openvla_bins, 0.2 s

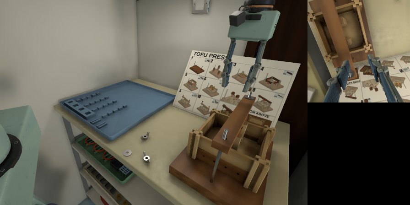R 249 -62 458, -1 88 47, -77 -31 56, 47. Base. Camera 382, 2 -89 -46

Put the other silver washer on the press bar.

92 140 127 129 128 128 82 128 128 128
